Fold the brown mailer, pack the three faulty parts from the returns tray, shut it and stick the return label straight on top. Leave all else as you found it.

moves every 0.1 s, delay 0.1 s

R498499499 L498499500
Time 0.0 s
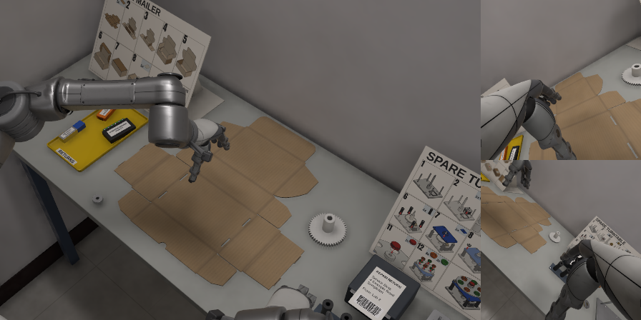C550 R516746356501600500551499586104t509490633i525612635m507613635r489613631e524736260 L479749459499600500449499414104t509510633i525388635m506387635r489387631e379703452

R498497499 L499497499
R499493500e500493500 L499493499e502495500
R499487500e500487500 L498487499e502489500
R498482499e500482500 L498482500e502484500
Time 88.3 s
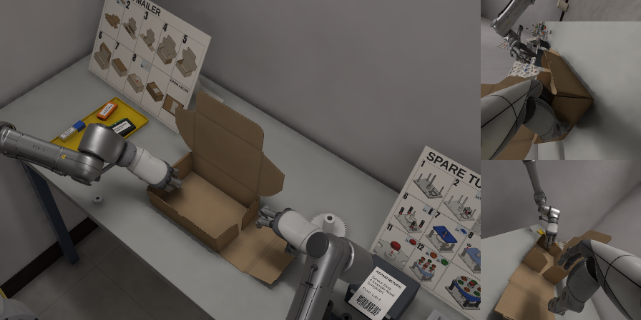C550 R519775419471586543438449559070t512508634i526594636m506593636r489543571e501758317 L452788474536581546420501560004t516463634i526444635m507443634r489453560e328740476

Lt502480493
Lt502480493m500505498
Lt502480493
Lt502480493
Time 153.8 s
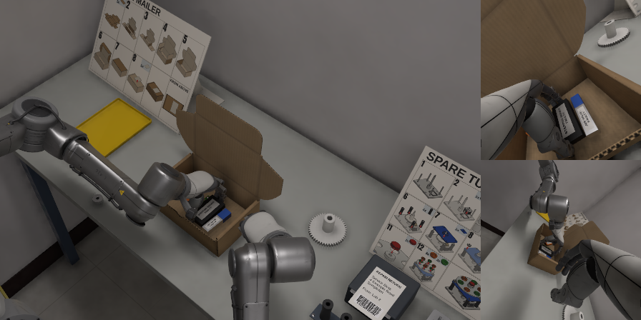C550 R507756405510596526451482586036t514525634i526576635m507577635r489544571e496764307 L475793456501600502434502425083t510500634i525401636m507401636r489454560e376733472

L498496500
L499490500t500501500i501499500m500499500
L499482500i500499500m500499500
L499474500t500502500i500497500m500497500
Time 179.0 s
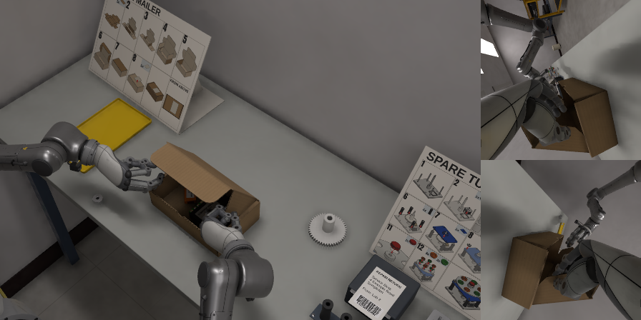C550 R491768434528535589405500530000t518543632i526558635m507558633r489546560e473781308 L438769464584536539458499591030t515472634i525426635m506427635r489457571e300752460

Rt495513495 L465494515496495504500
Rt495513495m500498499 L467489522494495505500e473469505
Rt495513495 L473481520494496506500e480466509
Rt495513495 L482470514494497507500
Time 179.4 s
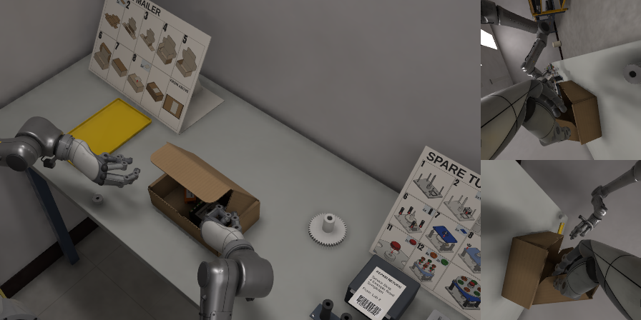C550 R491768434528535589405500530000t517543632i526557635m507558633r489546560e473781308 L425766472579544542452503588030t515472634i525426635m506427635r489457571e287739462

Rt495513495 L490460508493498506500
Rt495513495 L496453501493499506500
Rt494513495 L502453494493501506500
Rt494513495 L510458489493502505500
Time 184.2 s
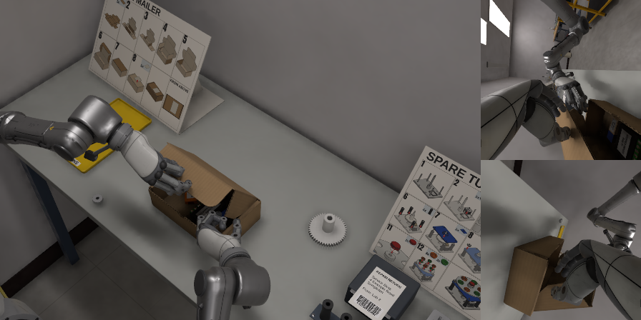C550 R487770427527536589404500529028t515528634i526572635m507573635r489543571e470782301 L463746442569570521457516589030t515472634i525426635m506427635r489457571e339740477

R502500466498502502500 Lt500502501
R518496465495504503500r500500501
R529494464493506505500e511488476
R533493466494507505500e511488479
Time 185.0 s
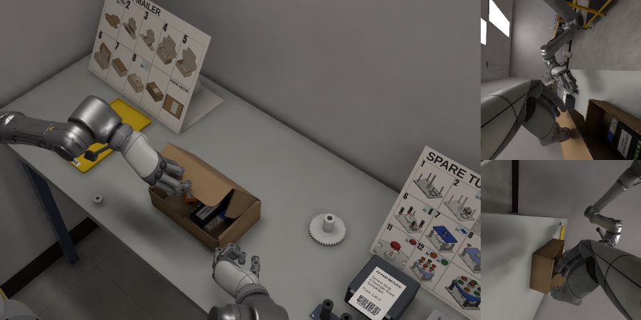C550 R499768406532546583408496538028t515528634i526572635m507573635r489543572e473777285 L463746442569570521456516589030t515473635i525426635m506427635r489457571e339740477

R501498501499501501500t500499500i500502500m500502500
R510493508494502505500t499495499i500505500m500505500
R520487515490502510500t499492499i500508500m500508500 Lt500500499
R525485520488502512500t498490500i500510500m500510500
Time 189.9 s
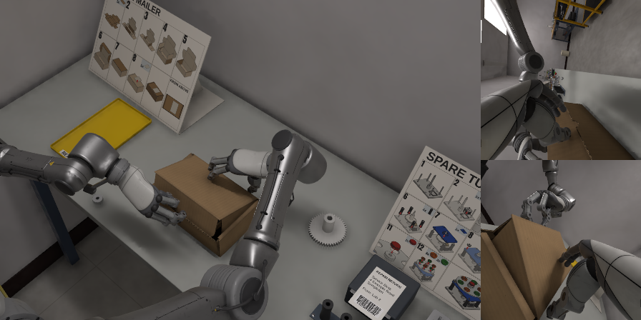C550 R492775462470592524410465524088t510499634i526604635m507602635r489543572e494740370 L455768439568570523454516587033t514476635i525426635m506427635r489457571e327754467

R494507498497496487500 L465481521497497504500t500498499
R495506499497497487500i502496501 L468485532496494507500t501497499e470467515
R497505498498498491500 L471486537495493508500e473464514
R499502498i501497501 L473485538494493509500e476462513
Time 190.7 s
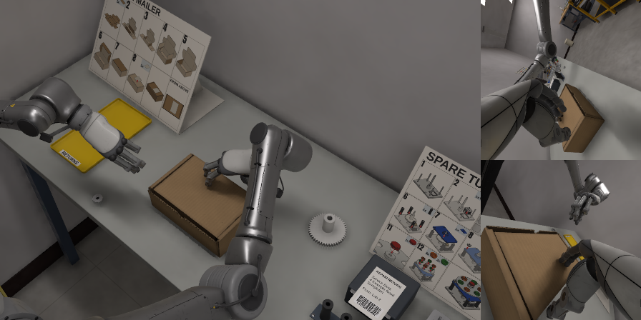C550 R490777462485597519404481521087t510499634i526602636m507602635r489543572e493740370 L430755471545587521433517572031t515473634i525426635m506427635r489457571e305724477

L490487524495493506500
L497495507
Ri500498500
hold
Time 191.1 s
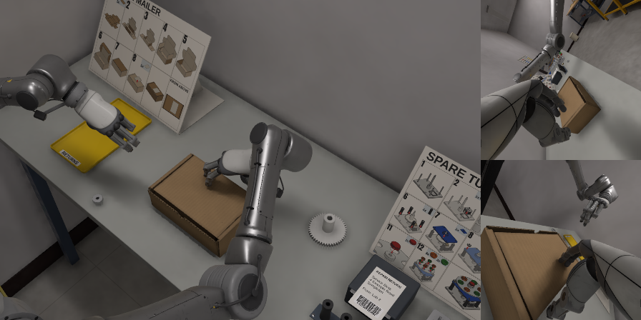C550 R490777462485597519404481521087t510499634i526602636m507602635r489543572e493740370 L427752477539590520428517567030t515473634i525426635m506427635r489457571e304720478

hold
hold
L500500498
L501500498
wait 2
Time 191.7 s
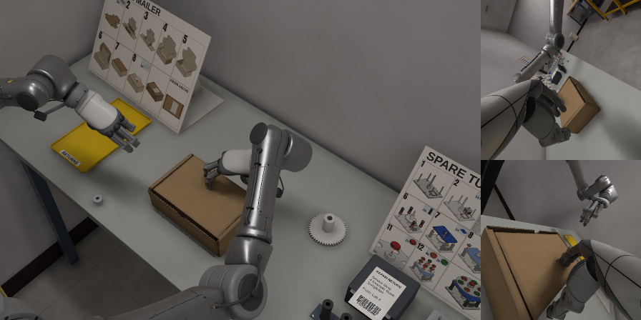C550 R490777462485597519404481521087t510499634i526603635m507602635r489543572e493740370 L427752477539590520428517567030t515473634i525426635m506427635r489457571e304720478

hold
R504492497504496504500t500502500i500495500m500496500
R508484496508493508500t501506500i500492500m500493500
R509480494507496508500t501509500i500491500m500490500 L500499498
R508480491503502506500t502510500i500491500m500490500
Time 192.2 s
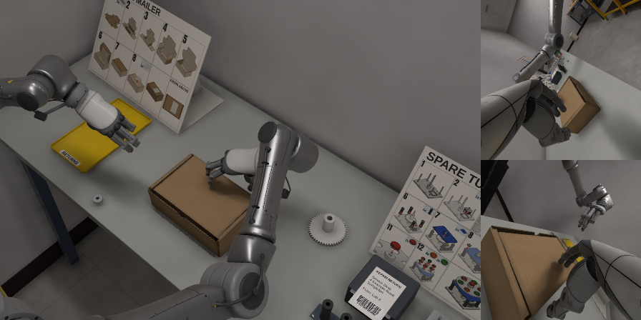C550 R492773462476594525405472514077t511503634i526596635m507597635r489543572e495738370 L427752477539590520428517567030t515473634i525426635m506427635r489457571e304720478

R507481488499510502500t502510500i500490500m500489500
R507482486497515500500t502510500i500490500m500489500
R506483484496517499500t502510500i500489500m500489500
R506484483495518499500t502510500i500489500m500489500
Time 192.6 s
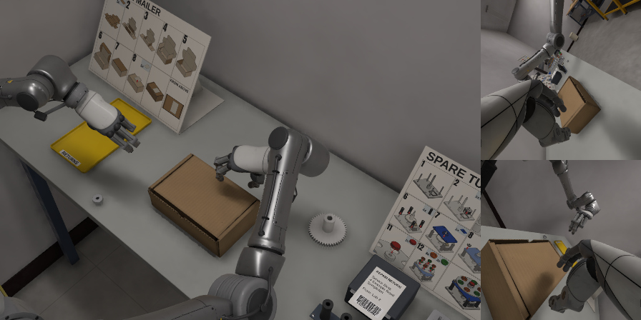C550 R495765457478594527409470529052t513516634i526584635m507583635r489543572e499743359 L427752477539590520428517567030t515473634i525426635m506427635r489457571e304720478

R507484483496518500500t502509500i500495500m500495500
R508484483497517500500t501504500i500496500m500496500
R508486480497517500500t500508499i499494499m500495499r500500499
R509488477498518500500t500499500i500498500m500499500
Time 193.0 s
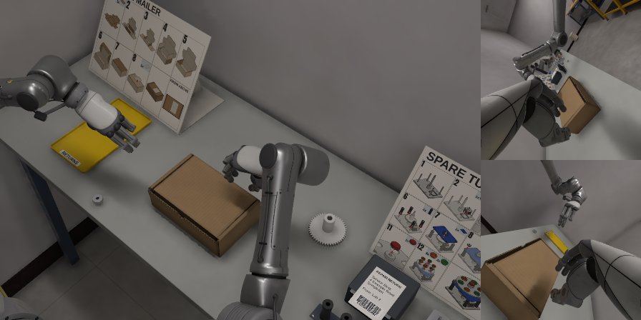C550 R499757449488596526422475558032t515526634i526574635m507574635r489543572e502747348 L427752477539590520428517567030t515473634i525426635m506427635r489457571e304720478

R510491474500517500500t500502500m500499500
R511493472501517501500t500509498i500496499m500496499r500500499
R512496469502517501500t502522494i499489497m499489496r500500497
R512498466504517501500t500499500i500501500m500501500r500500501
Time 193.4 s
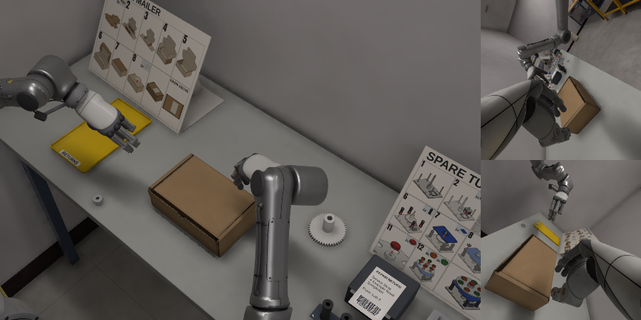C550 R505754437495596529441474576016t516536632i525568634m507568634r489544570e503753332 L427752477539590520428517567030t515473634i525426635m506427635r489457571e304720478

R512500463505517502500t498491502
R513501462505517502500
R513501462505517502500
R514501462505517502500
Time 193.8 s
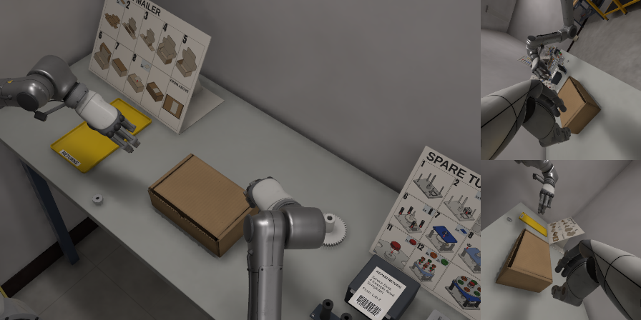C550 R510754423500593536460467586029t515528634i526573635m507573635r489543571e498762312 L427752477539590520428517567030t515473634i525426635m506427635r489457571e304720478

R514501462505517501500
R514501462505517501500e476518468
R516502464505517502500
R519504466505517502500
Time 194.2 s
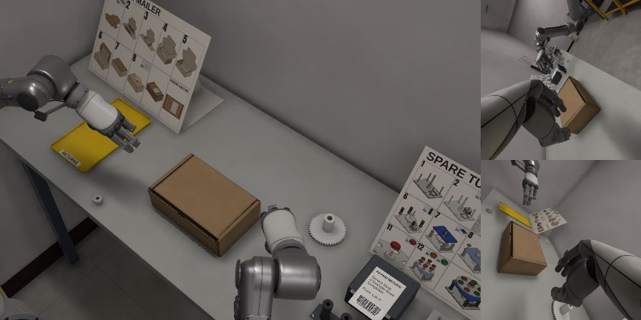C550 R518754405509590544488458590030t515527634i526573635m507573635r489543572e488769297 L427752477539590520428517567030t515473634i525426635m506427635r489457571e304720478

R522505468505518501500
R525505469505518501500
R526505471505517501500e476514491
R528507471505517501500e477515496
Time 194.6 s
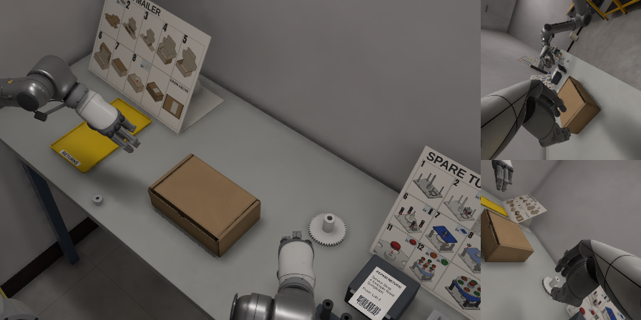C550 R528756393518587547510451587030t515527634i526573635m507573635r489543572e477775288 L427752477539590520428517567030t515473634i525426635m506427635r489457571e304720478

R530509472505518501500e477514499
R531510474505518501500e479512503
R532509474505518501500e481511507
R533508474505518501500e484511511
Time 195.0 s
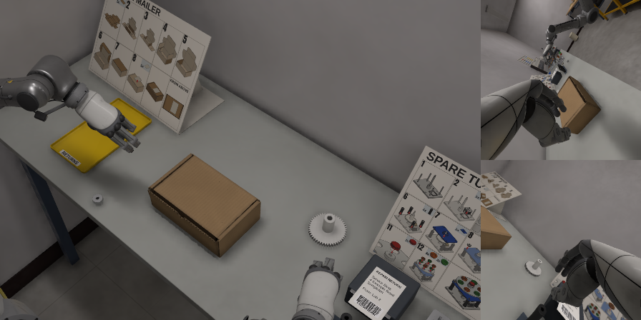C550 R544760379530583548536444575030t515527634i526573635m507573635r489543572e468781288 L427752477539590520428517567030t515473634i525426635m506427635r489457571e304720478

R533508475505518501500e486511515
R530510477504517501500e488510517
R518507486502511501500e493506513
R506502496501504500500e498502508
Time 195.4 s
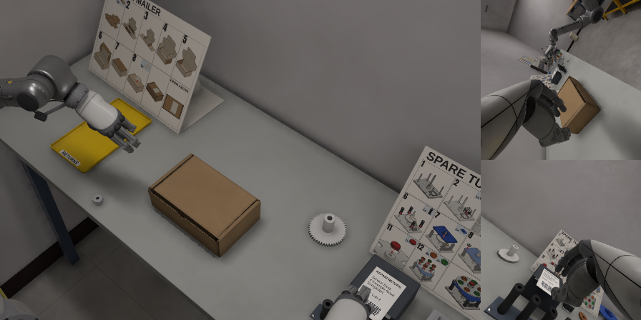C550 R556763370538581545552441562030t515527634i526573635m507573635r489543572e463784292 L427752477539590520428517567030t515473634i525426635m506427635r489457571e304720478

hold
hold
hold
hold
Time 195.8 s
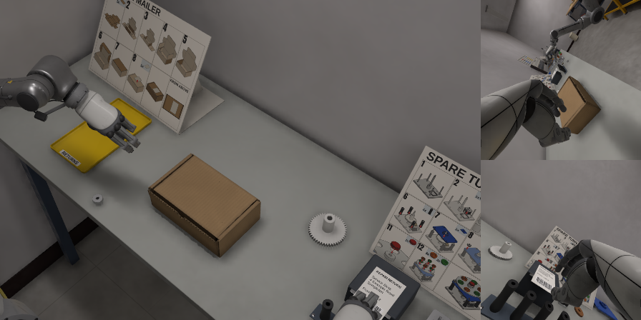C550 R556763370539580545553441561030t515527634i526573635m507573635r489543572e462784293 L427752477539590520428517567030t515473634i525426635m506427635r489457571e304720478

hold
R500499501
hold
hold
R499500499
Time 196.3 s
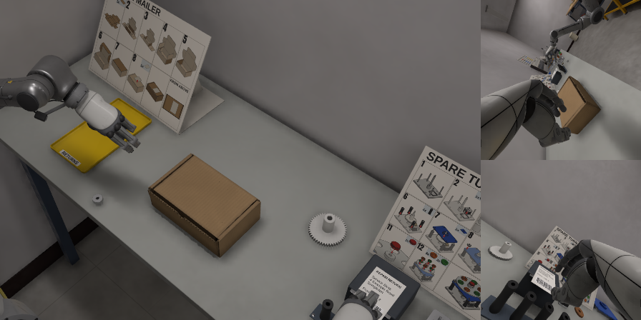C550 R556763371539580545553441561030t515527634i526573635m507573635r489543572e463784294 L427752477539590520428517567030t515473634i525426635m506427635r489457571e304720478

hold
R503504503499500501500
R509513512497500502500
R513519517496500503500
R513520515497500503500
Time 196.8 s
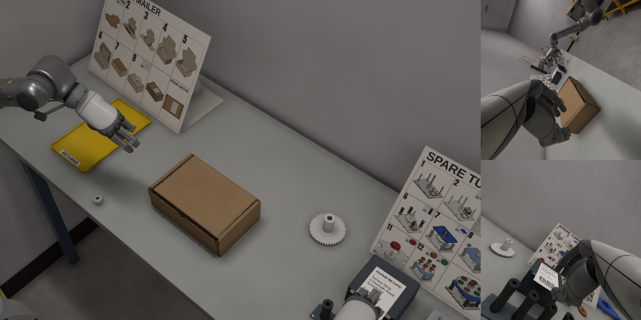C550 R560769375536583542554444563030t515527634i526573635m507573635r489543572e465784297 L427752477539590520428517567030t515473634i525426635m506427635r489457571e304720478

R510518511
R506515507
R504512505502500498500
R503508505504500496500
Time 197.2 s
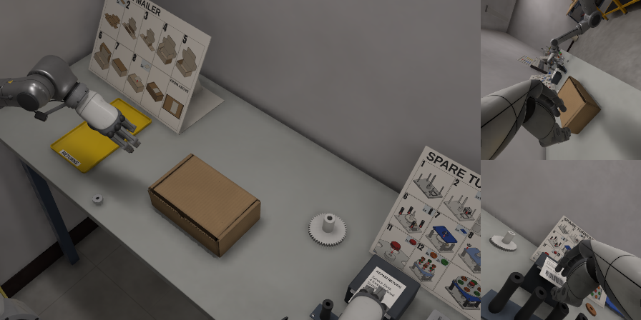C550 R564776379536583543554444563030t515527634i526573635m507573635r489543572e466784300 L427752477539590520428517567030t515473634i525426635m506427635r489457571e304720478

R502505504507500493500
R502501504511500490500
R502500502510501491500
hold
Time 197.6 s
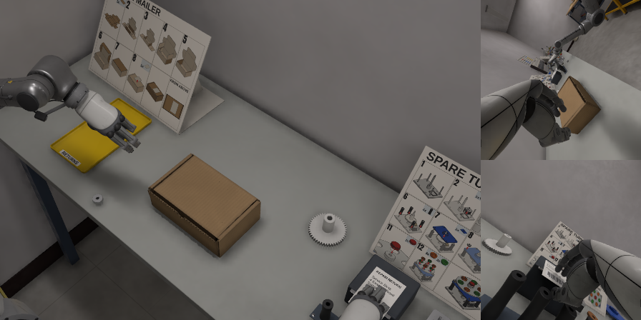C550 R565777382545573552547431555030t515527634i526573635m507573635r489543572e461786300 L427752477539590520428517567030t515473634i525426635m506427635r489457571e304720478

R499499499502500499500
hold
R500499499
hold
Rt500503500i500498500m500497500
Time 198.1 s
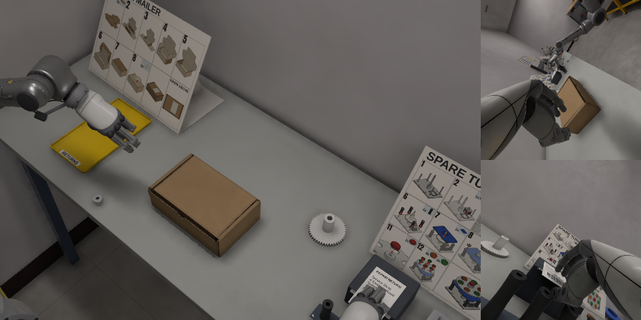C550 R565777381546572553547430554030t515527634i526573635m507573635r489543572e460786300 L427752477539590520428517567030t515473634i525426635m506427635r489457571e304720478

Rt501504500i500496500m500496500
Rt501504500m500496500
Rt501504500i500496500m500496500
Ri500496500m500496500
Rt500503500i500496500m500496500
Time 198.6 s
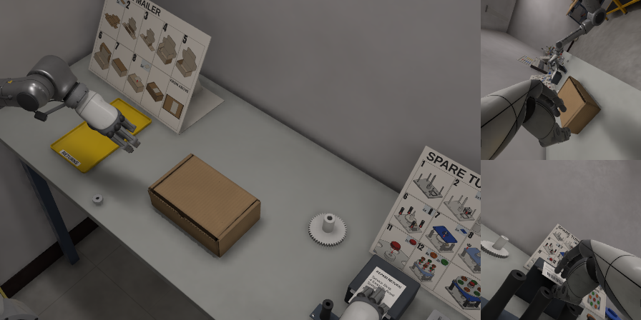C550 R565777381546572553547430554020t516532634i526568635m507568635r489543572e460786300 L427752477539590520428517567030t515473634i525426635m506427635r489457571e304720478

Rt500503500i500496500m500496500
Rt500503500i500496500m500496500
Rt500503500i500496500m500496500
Rt500503500i500495500m500496500
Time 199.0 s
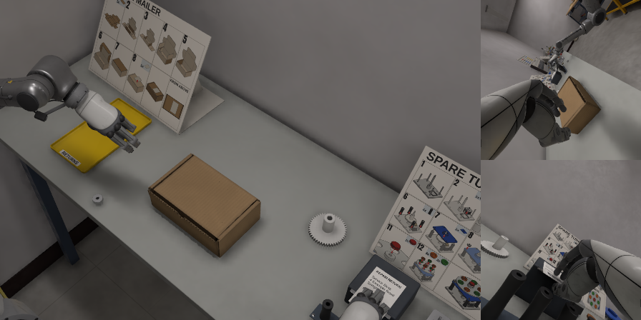C550 R565777381546572553547430554011t516536634i526563635m507563635r489543572e460786300 L427752477539590520428517567030t515473634i525426635m506427635r489457571e304720478

Rt501503500i500495500m500496500
Rt501504500i500495500m500501500
Ri499500500m500501500
Rt501504500
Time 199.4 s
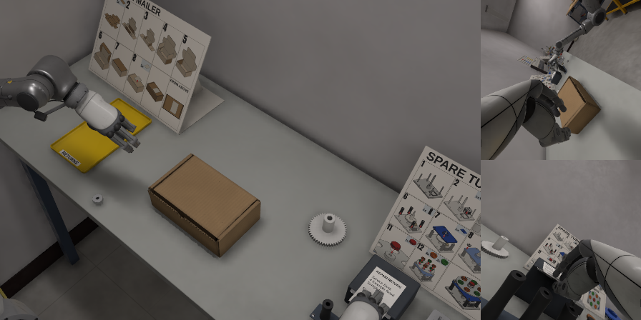C550 R565777381546571553547430554007t516538634i526560636m507561635r489543572e460786300 L427752477539590520428517567030t515473634i525426635m506427635r489457571e304720478

Rt500502500i499496499m500498500
Rt500507498i499492498m500495498r500500498
Rt501514495i498489496m499492496r500500497
Rt501516494i498489496m499492496r500500497
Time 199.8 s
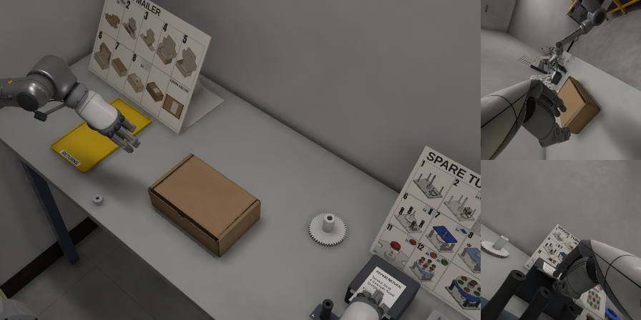C550 R565776381546571553547430554004t517540634i526559636m507560635r489544570e460786300 L427752477539590520428517567030t515473634i525426635m506427635r489457571e304720478

Rt501513495i498488496m499492497r500500497
Rt500511496r500500497
Rt500511496m500493497r500500497
Rt500511496r500500497
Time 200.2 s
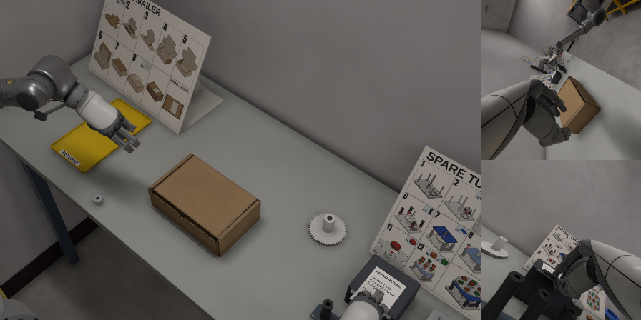C550 R565776381546571553547430554000t517543633i527558636m506559635r489544566e460786300 L427752477539590520428517567030t515473634i525426635m506427635r489457571e304720478

Rt500511496r500501497
Rt499511496r500501497
R498499499t499511496r500501497 L503498500500500501500
R497494498t499511496r500501498 L508497501500499502500
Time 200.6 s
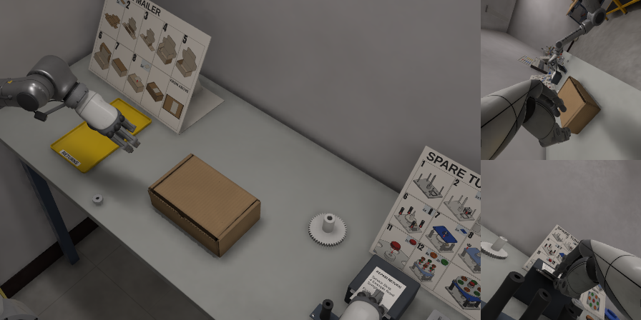C550 R565776381546571553547430554000t518544633i527558636m507559635r489545563e460786300 L427752477539590520428517567030t515473634i525426635m506427635r489457571e305720479

R497488498500500500500t499511496r500501498 L511497501499498503500
R498483498501500498500t499512496i497490496r500502499 L511497501499498504500
R500482500502500498500t499512496e504499506 L511497502500498503500
R502481502503500498500t499512496e505499508 L511498502500498503500
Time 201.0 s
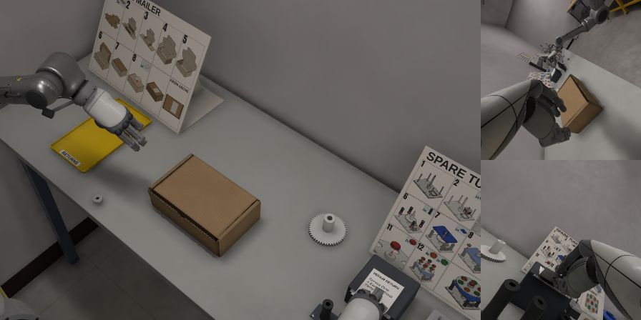C550 R565771381547570554546429553000t518544633i526555635m507557634r489546560e461786301 L432751478534592520425514565030t515473634i525426635m506427635r489457571e312720481

R502479503503500497500t499512495e507498507 L512498502499498503500
R502475502503500497500t499512495e508497506 L512497502499498503500
R501472501503500498500t499512495e509496506 L511496501500498503500
R499470499503500498500t498512496e510496505 L510496502500498504500
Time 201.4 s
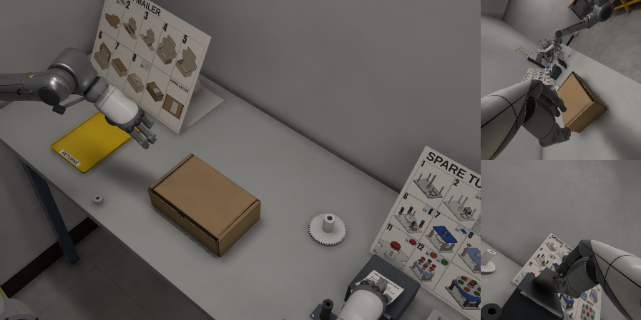C550 R566759383550565557543424549000t518544633i526555635m507557634r489547560e464785303 L438751480528594520423510562030t515473634i525426635m506427635r489457571e319720483

R496469496t498512496e509497504 L511496502499498503500
R491468494501500499500t498512496e507497503 L511497502499498503500
R482474501t498512496e500501507 L511498501500498503500
R472485513t498512496m499496499e490506517 L511498502500498503500
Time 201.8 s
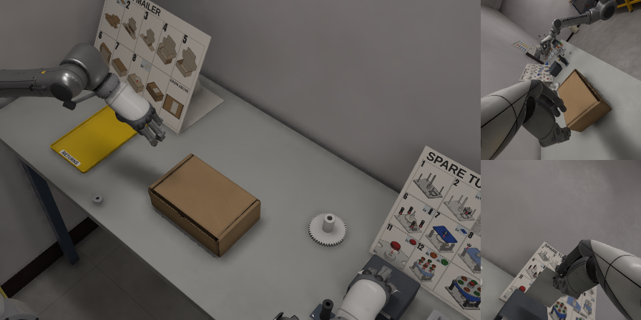C550 R564748381551564558542423548000t518544633i526555635m507557634r489547560e466784305 L442750481523595519421507560030t515473634i525426635m506427635r489457571e327719484

R464493523t498512496e480510527 L511498502499498503500
R460497529t498512495e475510530 L510499503499498503500
R457500532t498512495i498492497e477508519 L510500503499498502500
R457500533t497512495m500495497e483505507 L511500502499499502500
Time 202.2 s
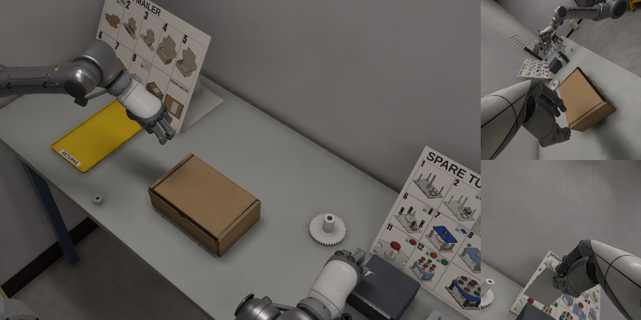C550 R545745394551564558542423548000t518544633i526555635m506557635r489547560e456789315 L448750482518597518418504558030t515473634i525426635m506427635r489457571e334718485

R457500532t497513495e488503502 L511500501500499503500
R458501532t497513495e491502502 L511500500500498503500
R458501533t497513495m500495498e494502505 L511501501499498503500
R459499534t497513495e498500507 L511501502499498502500
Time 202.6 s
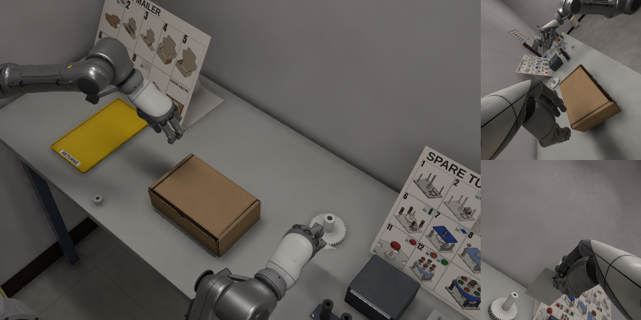C550 R527746409551564558542423548000t517544633i526555635m507557634r489547560e451790316 L453751483513598517417501556030t515473634i525426635m506427635r489457571e341717485

R460499535t497513495i497492497e502499509 L511502502499498502500
R461499535t497513495e505498510 L512502501500498502500
R461500535t497513495e509497512 L512503501500498502500
R462499535t496513495e513495514 L511503502499498503500
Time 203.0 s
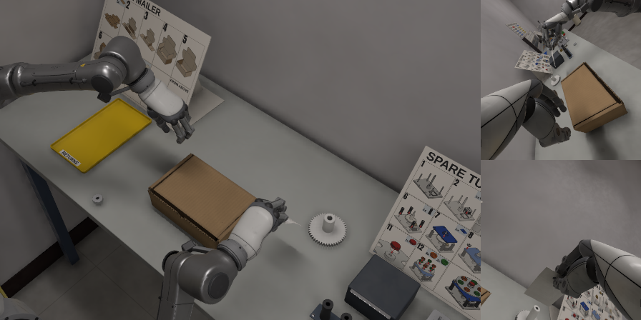C550 R511745423551564558542423548000t517544633i525555636m507556634r489547560e451790321 L457752484509598516416499554030t515473634i525426635m506427635r489457571e348717485

R462499535t496513495m499496498e518493517 L510503502499498503500
R461497535t496513495e522490521 L511503502499498502500
R461496535t496513495e524487526 L511504501499498502500
R462496537t496513495e525484531 L512503501499498502500
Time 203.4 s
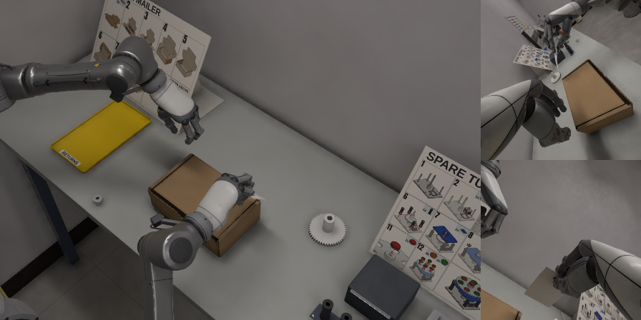C550 R494745439551563558542423548000t517544633i525555636m506556634r489547560e459786330 L462754486504599514414497551030t515473634i525426635m506427635r489457571e354717484

R462497537t496513495e525481535 L512502501499499502500
R461497535t495513495e523478538 L511502502499499502500
R469497526t495513495e517482531 L508501501500498502500
R486497511t495513495e509490515 L503500500
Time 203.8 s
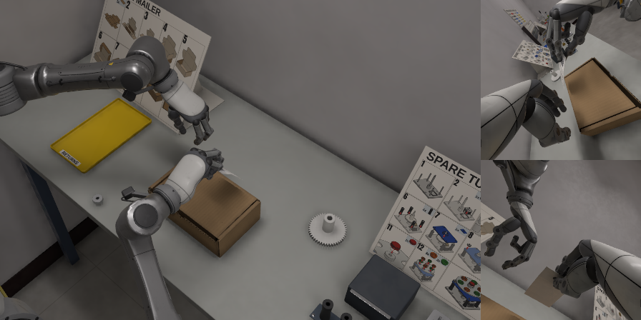C550 R477744456551563558542423547000t517544633i525555636m506556634r489547560e468778345 L467756487500599512413494549030t515473634i525426635m506427635r489457571e361716483

R497498501t495513495
Rt495513495
R500499498t494513495
Rt494513495 L500499499
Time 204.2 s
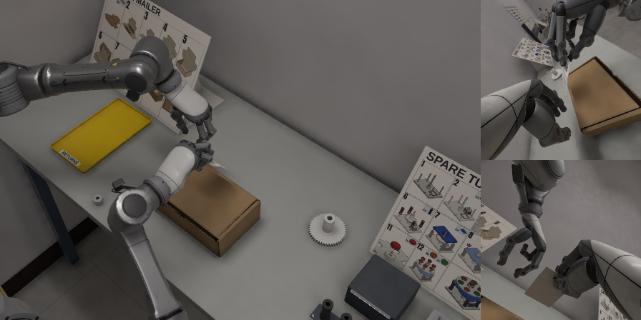C550 R476744456551564558542423548000t517544633i525555636m506556634r489547560e469777346 L468756487500599513413494548030t515473634i525426635m506427635r489457571e361716483

Rt494513495
Rt494513495 L500498499
R500499498t494513495 L500498499
Rt494513495
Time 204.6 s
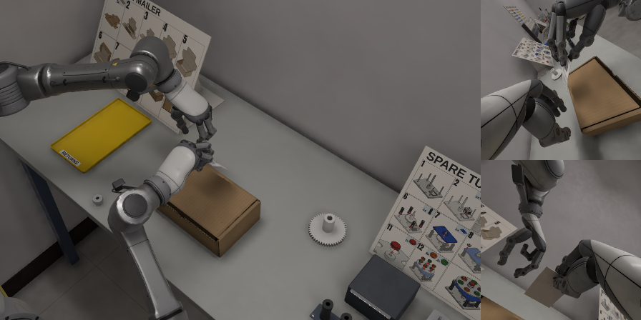C550 R476744456551564558542423548000t517544633i525555636m506556634r489547560e469777346 L468756487500599513413494548030t515473634i525426635m506427635r489457571e361716483

Rt494513495
Rt494513495
R500500499t495510497i499494498m500497499
R500503499t498503499i500498499m500499500
R500506499501500499500t500499500i500501500m500501500
R500508499
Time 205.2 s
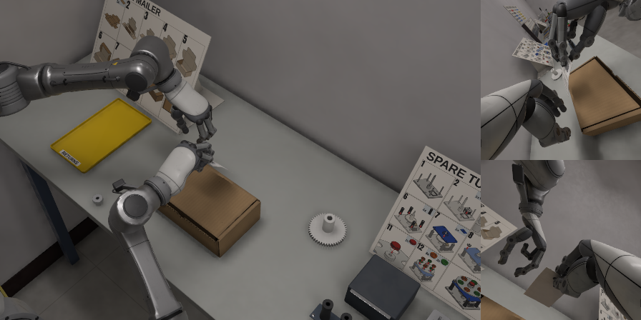C550 R476745456551563559541422548000t517543634i526556636m506557635r489547560e468778345 L468756487500599513413494548030t515473634i525426635m506427635r489457571e361716483

R500508499501500499500t500499500i499501500
R500507499m500501500
R500507499501500499500
R500508500
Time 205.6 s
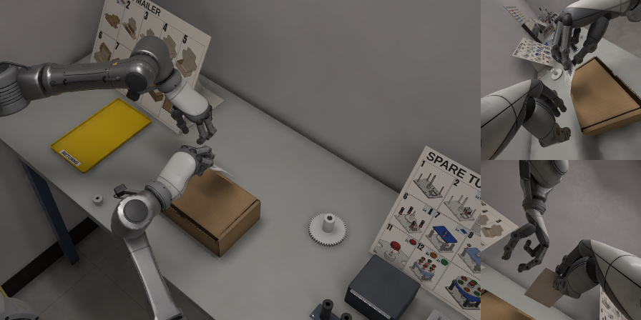C550 R476749457552562559540421547000t517542634i525557636m506558635r489547560e468779342 L468756487500599513413494548030t515473634i525426635m506427635r489457571e361716483

R500507500
R500504499501500500500
hold
hold
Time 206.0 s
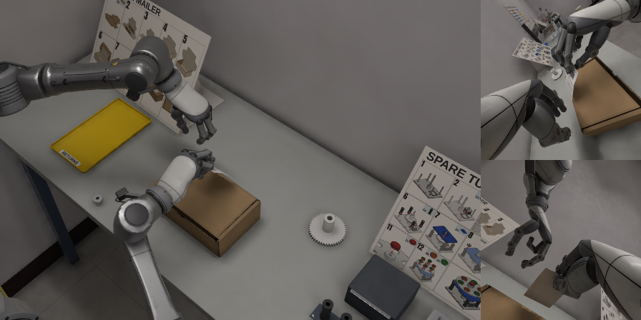C550 R476751457552561560540421546000t517542634i525557636m506558635r489547560e467780341 L468756487500599513413494548030t515473634i525426635m506427635r489457571e361716483

Rt500500499
hold
hold
R499498499
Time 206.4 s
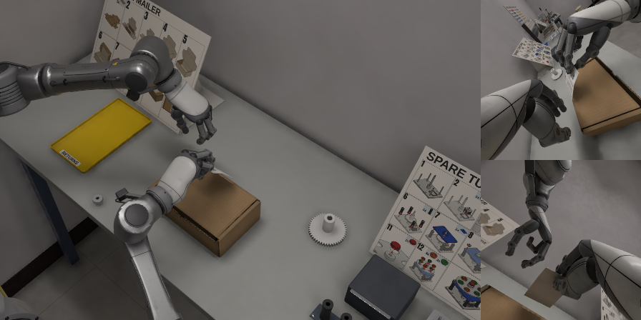C550 R476751457552561560540421546000t517542633i525557636m506558635r489547560e467780341 L468756487500599513413494548030t515473634i525426635m506427635r489457571e361716483

hold
hold
R500499498
Rt500500501
hold
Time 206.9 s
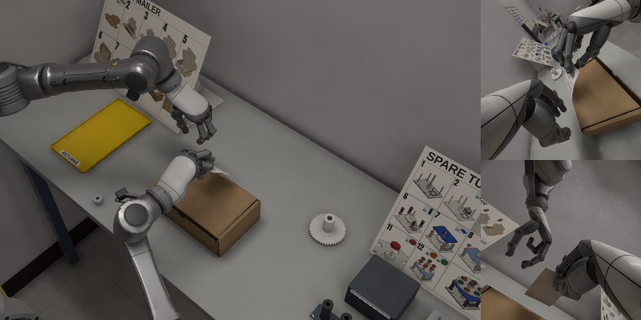C550 R476751457552561560540421546000t517542633i525557636m506558635r489547560e467780341 L468756487500599513413494548030t515473634i525426635m506427635r489457571e361716483

hold
Rt500501500
hold
R499500499
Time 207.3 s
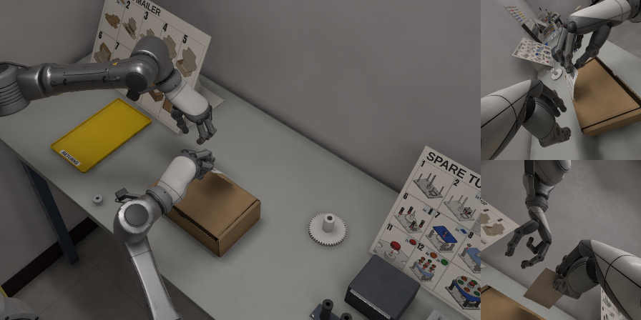C550 R476751457552561560540421546000t517542634i525557636m506558635r489547560e467780341 L468756487500599513413494548030t515473634i525426635m506427635r489457571e361716483

R499503499501501501500
R498506499502502502500
R498507498503503503500e495503500
R498507498
